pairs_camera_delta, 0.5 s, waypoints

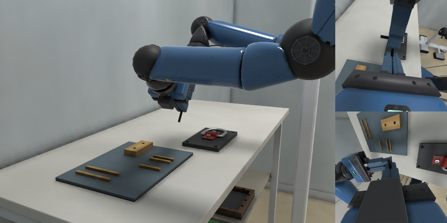R 52 -48 890, -25 91 -32, 35 39 85, 5. L 39 -16 870, 35 40 85, 90 10 -42, 6. Camera 1159, 0 -98 -22

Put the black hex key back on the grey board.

R: position x=+0 y=+0 z=+0 rotation rx=+0.0 ry=+0.0 rz=-0.1 grip=+23 | L: position x=+0 y=-1 z=+0 rotation rx=+0.1 ry=-0.1 rz=+0.0 grip=-6
